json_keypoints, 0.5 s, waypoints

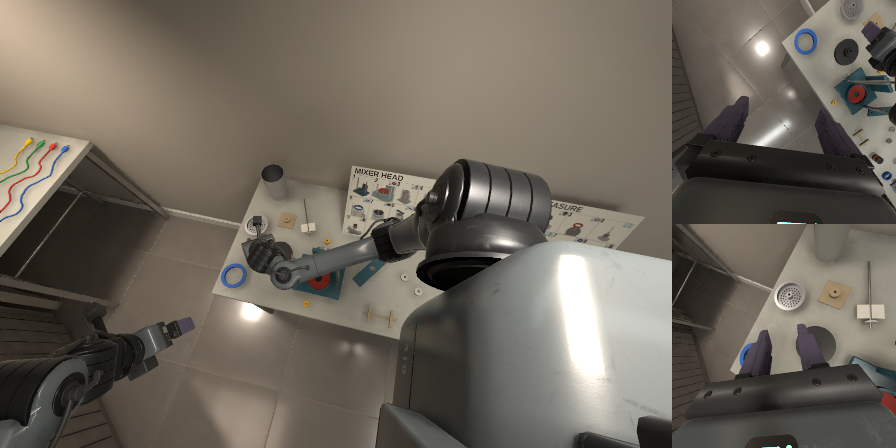R 509 -331 193, 47 -45 -75, -79 -60 -14, 38. L 539 -7 396, 15 -23 -96, -75 -66 4, 94. Camera 174 -61 1007, 10 -43 -90, -97 -22 0
{"right": {"points": [451.8, -276.7, 283.4, 531.3, -313.9, 196.7, 485.8, -348.4, 188.9]}, "left": {"points": [521.2, 20.4, 511.7, 496.6, -44.5, 398.4, 582.2, 30.7, 394.1]}}

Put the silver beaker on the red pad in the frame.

{"right": {"points": [538.1, -449.4, 305.4, 619.1, -478.7, 217.0, 578.8, -519.6, 212.4]}, "left": {"points": [521.4, 20.4, 511.6, 496.8, -44.4, 398.3, 582.4, 30.8, 394.0]}}
